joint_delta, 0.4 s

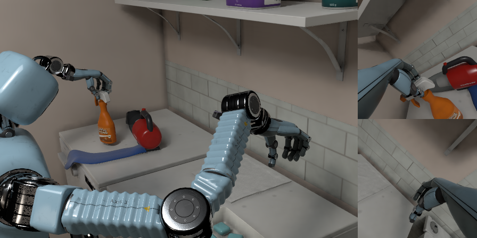R joints 76 60 -30 85 61 -77 24, 702 -219 211, 0 0 -100, 99 17 0, 46, tips 16 58 128, 25 120 127, 6 120 127, -11 121 122, -27 124 106. L joints 3 80 46 84 73 -70 -1, 493 628 224, 15 3 -99, -95 -26 -15, 18, tips 17 -72 127, 25 -107 128, 6 -105 128, -11 -105 122, -28 -105 106. Torso joints 304. Camera 22 -982 695, 43 84 -34, 88 -47 -6

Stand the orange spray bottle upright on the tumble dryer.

R499501500500500500500501t500500499i500500501m500500501r500500500l500500500 L501501494495501500498485t502481492i498514497m500507498r500502499l500501500
